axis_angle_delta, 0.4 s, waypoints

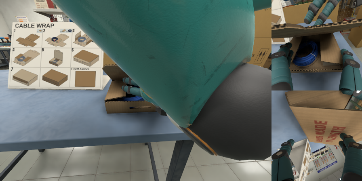R 523 -234 968, -2 73 -68, -86 33 38, 125, tips 0 -72 146, 12 70 147, -12 70 146. L 433 -196 929, 89 -27 -36, -35 -92 -19, 126, tips 0 76 145, 12 -74 147, -12 -74 147. Base. Head -25 27. Camera 191 -39 1066, 81 -38 -46, -42 -91 0

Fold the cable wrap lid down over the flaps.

right position: 0.0 0.1 0.0; rotation: 0.24 -0.90 0.37 0.8; gripper: 12.5; index: 0.0 0.0 0.0; middle: 0.0 0.0 0.0
left position: 0.2 0.4 -0.2; rotation: 0.45 0.89 -0.10 0.1; thumb: 0.0 -0.1 0.1; index: 0.0 0.0 0.0; middle: 0.0 -0.1 0.0
base: 0.0 0.0 0.0
